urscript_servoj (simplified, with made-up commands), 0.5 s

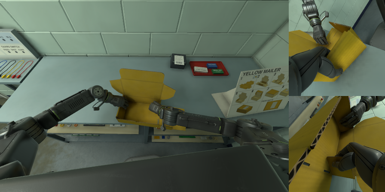R joints 25 46 -72 116 -5 -51 20, 427 -117 831, 44 -27 -86, 56 82 4, 0, tips 12 33 104, 18 43 106, 5 42 103, -10 40 101, -23 39 91. L joints 45 39 -72 84 98 -53 -87, 465 94 833, 18 -13 -98, 31 95 -7, 22, tips 13 -26 104, 18 -60 105, 3 -60 105, -10 -57 102, -23 -58 92. Torso joints 802. Base. Head -7 56. Camera 119 -9 1460, 55 -7 -83, -12 -99 0
right: servoj([0.4400, 0.7993, -1.2564, 2.0235, -0.0880, -0.8893, 0.3543])
right: rq_move(255)
right: set_thumb([0.012, 0.033, 0.104])
right: set_index([0.018, 0.043, 0.106])
right: set_middle([0.005, 0.042, 0.103])
right: set_ring([-0.010, 0.040, 0.101])
right: set_little([-0.023, 0.039, 0.091])
left: servoj([0.7934, 0.6747, -1.2503, 1.4662, 1.7064, -0.9249, -1.5128])
left: rq_move(186)
left: set_thumb([0.013, -0.026, 0.104])
left: set_index([0.018, -0.060, 0.105])
left: set_middle([0.003, -0.060, 0.105])
left: set_ring([-0.010, -0.057, 0.102])
left: set_little([-0.023, -0.058, 0.092])
set_torso([0.802])
set_base([0.000, 0.000, 0.0000])
set_head([-0.1204, 0.9843])

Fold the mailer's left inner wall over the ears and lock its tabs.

right: servoj([0.4338, 0.7935, -1.2623, 1.9922, -0.0901, -0.8641, 0.3577])
right: set_thumb([0.018, 0.068, 0.082])
right: set_index([0.015, 0.021, 0.094])
right: set_middle([0.004, 0.034, 0.099])
right: set_ring([-0.009, 0.037, 0.100])
right: set_little([-0.023, 0.038, 0.091])
left: servoj([0.7942, 0.6708, -1.2503, 1.4600, 1.7072, -0.9270, -1.5136])
left: rq_move(255)
left: set_thumb([0.017, -0.059, 0.087])
left: set_index([0.017, -0.040, 0.099])
left: set_middle([0.003, -0.050, 0.102])
left: set_ring([-0.010, -0.053, 0.101])
set_torso([0.801])
set_base([0.000, 0.000, 0.0005])
